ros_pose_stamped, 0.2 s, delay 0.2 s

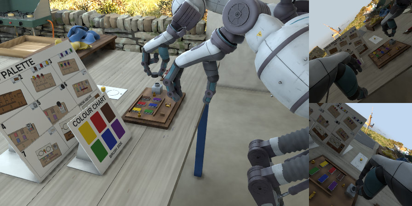R 632 113 110, 1 0 -100, 100 9 1, 12, tips 22 35 152, 23 80 154, 9 56 79. L 421 443 193, -1 0 -100, -100 9 1, 59, tips 21 -18 153, 30 -98 155, 6 -98 155. Base. Camera 315 1128 540, 26 -84 -48, -95 -30 -1
right_pose: {position: {x: 0.6319, y: 0.1127, z: 0.1101}, orientation: {x: 0.675, y: 0.738, z: 0.003, w: 0.002}}
right_gripper: {position: 0.0123}
right_thumb: {thumb_x: 0.0218, thumb_y: 0.0354, thumb_z: 0.1525}
right_index: {index_x: 0.0233, index_y: 0.0801, index_z: 0.1543}
right_middle: {middle_x: 0.0090, middle_y: 0.0563, middle_z: 0.0787}
left_pose: {position: {x: 0.4209, y: 0.4427, z: 0.1932}, orientation: {x: 0.675, y: -0.738, z: -0.001, w: 0.003}}
left_gripper: {position: 0.0594}
left_thumb: {thumb_x: 0.0214, thumb_y: -0.0182, thumb_z: 0.1534}
left_index: {index_x: 0.0298, index_y: -0.0978, index_z: 0.1547}
left_middle: {middle_x: 0.0056, middle_y: -0.0982, middle_z: 0.1548}
base: {forward: 0.0000, left: 0.0000, turn_left: 0.000}

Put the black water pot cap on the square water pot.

right_pose: {position: {x: 0.6199, y: 0.1129, z: 0.0850}, orientation: {x: 0.675, y: 0.738, z: -0.002, w: 0.000}}
right_gripper: {position: 0.0000}
right_thumb: {thumb_x: 0.0227, thumb_y: 0.0431, thumb_z: 0.1506}
right_index: {index_x: 0.0242, index_y: 0.0729, index_z: 0.1527}
right_middle: {middle_x: 0.0090, middle_y: 0.0564, middle_z: 0.0788}
left_pose: {position: {x: 0.4211, y: 0.4429, z: 0.1924}, orientation: {x: 0.675, y: -0.738, z: -0.002, w: 0.003}}
left_gripper: {position: 0.0595}
left_thumb: {thumb_x: 0.0217, thumb_y: -0.0181, thumb_z: 0.1533}
left_index: {index_x: 0.0298, index_y: -0.0980, index_z: 0.1548}
left_middle: {middle_x: 0.0056, middle_y: -0.0983, middle_z: 0.1548}
base: {forward: -0.0001, left: 0.0000, turn_left: 0.000}
